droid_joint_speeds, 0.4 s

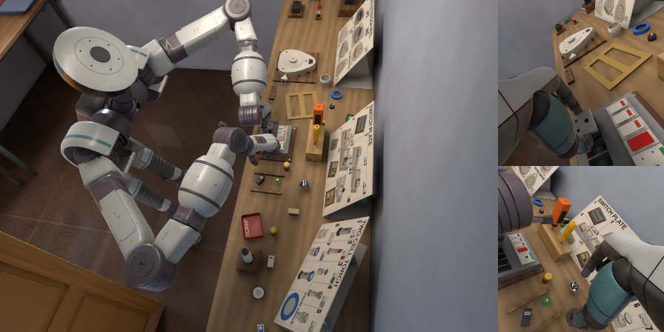R joints 119 48 -82 124 70 -70 46, 642 -48 257, 0 0 -100, 84 55 0, 42, tips 21 15 153, 21 100 155, 8 54 93. L joints 130 42 -119 123 78 -106 171, 583 239 86, 3 4 -100, 0 -100 -4, 22, tips 21 -28 152, 22 -87 155, 9 -55 78. Torso joints 432. Base. Camera 845 -699 1335, -21 48 -85, 97 20 -13

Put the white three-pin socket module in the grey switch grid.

[0.00, 0.00, 0.00, 0.00, 0.00, 0.00, 0.00, 0.65, 0.000, 0.000, 0.000, 0.000, 0.000, 0.000, 0.000, 0.000, 0.000, -0.05, -0.01, -0.01, -0.01, -0.04, 0.02, 0.02, 0.94, 0.000, 0.000, 0.000, 0.000, 0.000, 0.000, 0.000, 0.000, 0.000, 0.000, 0.000, 0.000, 0.000]
